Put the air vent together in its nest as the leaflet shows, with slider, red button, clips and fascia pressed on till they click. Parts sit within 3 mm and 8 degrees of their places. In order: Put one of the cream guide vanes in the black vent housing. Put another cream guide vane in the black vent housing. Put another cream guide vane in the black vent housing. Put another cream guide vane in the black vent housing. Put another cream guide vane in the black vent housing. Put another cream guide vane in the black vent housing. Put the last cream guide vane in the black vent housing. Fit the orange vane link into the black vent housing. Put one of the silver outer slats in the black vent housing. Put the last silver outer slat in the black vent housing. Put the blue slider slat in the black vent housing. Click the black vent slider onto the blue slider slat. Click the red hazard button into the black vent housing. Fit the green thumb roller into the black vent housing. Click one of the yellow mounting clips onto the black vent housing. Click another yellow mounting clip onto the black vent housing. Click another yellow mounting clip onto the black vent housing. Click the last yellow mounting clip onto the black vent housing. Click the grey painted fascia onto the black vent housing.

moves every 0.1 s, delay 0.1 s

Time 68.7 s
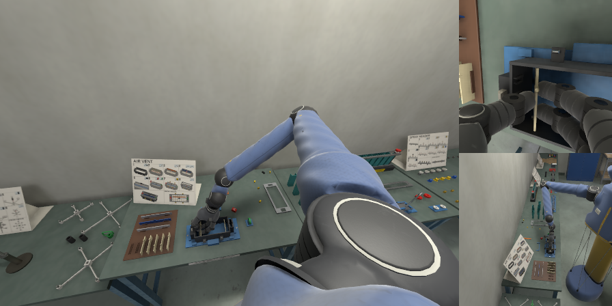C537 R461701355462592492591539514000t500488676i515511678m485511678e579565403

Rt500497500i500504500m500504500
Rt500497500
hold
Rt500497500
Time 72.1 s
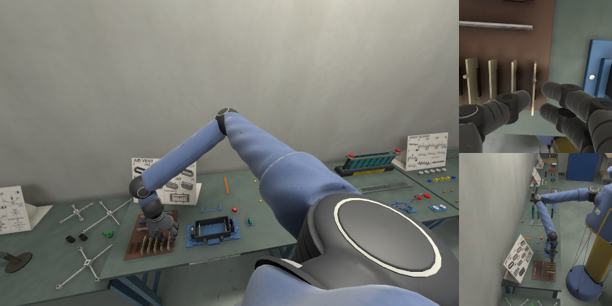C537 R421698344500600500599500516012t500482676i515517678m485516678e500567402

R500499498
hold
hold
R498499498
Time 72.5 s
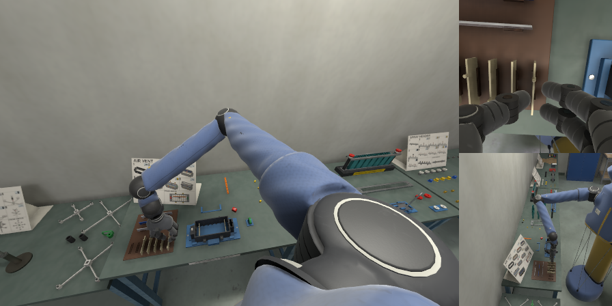C537 R421699343500600500599500516012t500482676i515517678m485516678e499567402

hold
hold
hold
R500510499
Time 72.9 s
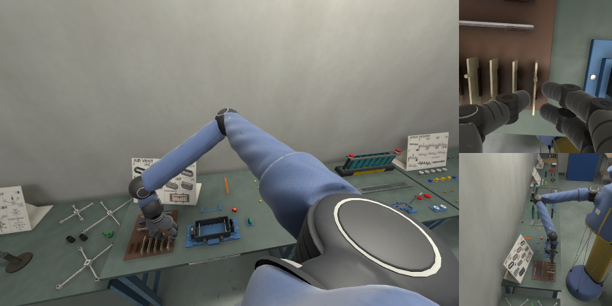C537 R421699343500600500599500516012t500482676i515517678m485516678e499567402

R500520499
R501522499
R500515500
R500508499
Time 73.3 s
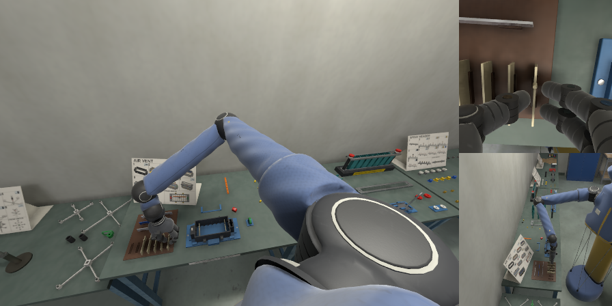C537 R421707343500600500599500516012t500482676i515517678m485516678e498573401

hold
hold
hold
hold
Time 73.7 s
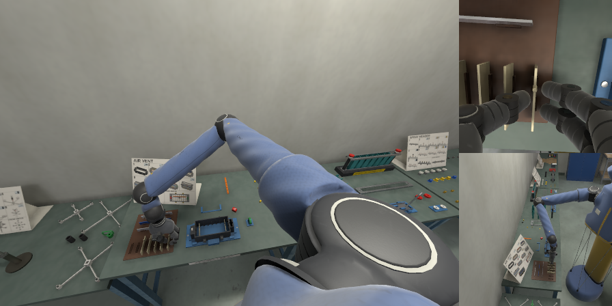C537 R421707344500600500599500516012t500482676i515517678m485516678e498574401

hold
R501498499
R501498500
hold
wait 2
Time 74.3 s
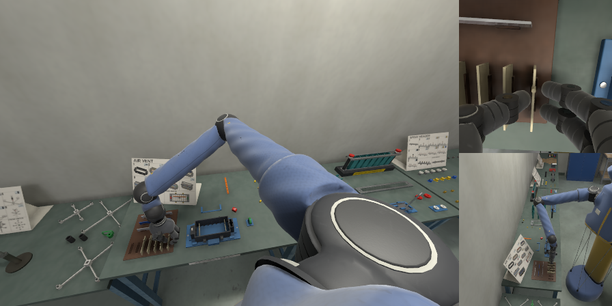C537 R421707344500600500599500516012t500482676i515517678m485516678e499573401

Rt500505500i500495500m500495500
hold
Rt500505500m500495500
Rt500505500i500495500m500495500
Rt500501500i500495500m500495500
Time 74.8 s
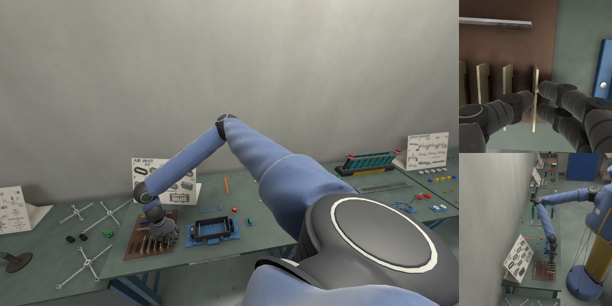C537 R421707344500600500599500516002t500487677i515512678m485511678e499573401

Rt500499500i500495500
Rt500511495i500493497m500493497
Rt500523488i500486492m500486492
Rt500532482i500480489m500479489
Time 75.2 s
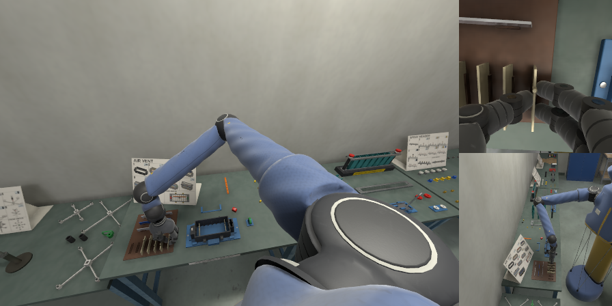C537 R421707344500600500599500516000t500488676i515509678m485509678e499573401

Rt500529483i500479489
Rt500528484m500479489
hold
hold
R508486501
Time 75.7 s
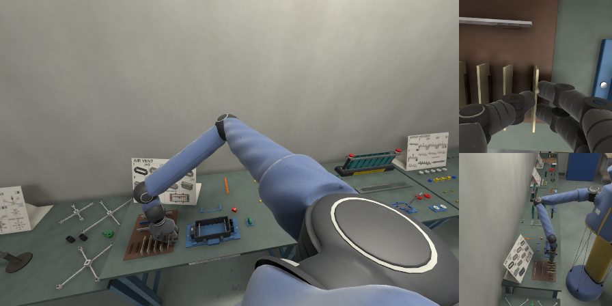C537 R421707344500600500599500516000t500490676i515509677m485509677e499573401

R518473503
R534465508498499499500
R546463511497499498500e548472514
R553464514497500497500
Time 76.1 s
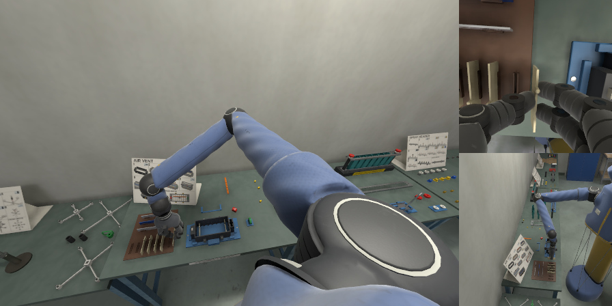C537 R434695347501600498599500517000t500490676i515509677m485509677e513564406

R555468515497500497500
R558480515496500497500
R557491515497500497500
R545503512498500497500e547499501
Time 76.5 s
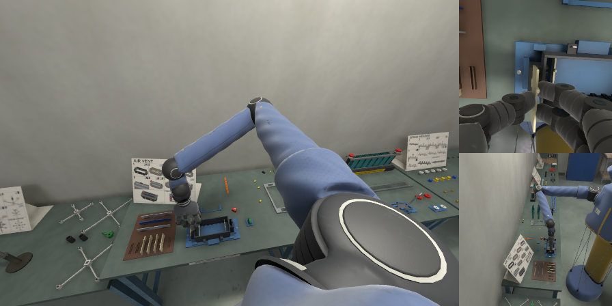C537 R457686354503600494599498517000t500490676i515509677m485509677e539558409

R527509507498500498500e527503499
R511507502
hold
hold
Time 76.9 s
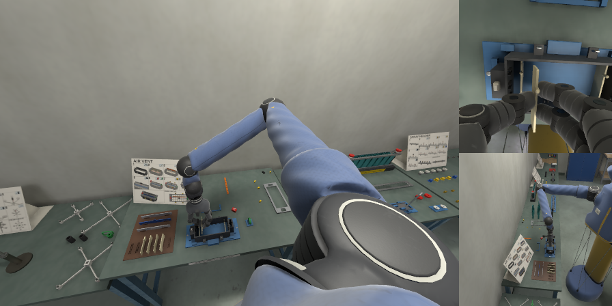C537 R464689356505600492598496517000t500490676i515509677m485509677e546559409

hold
hold
hold
R500502499501500495500
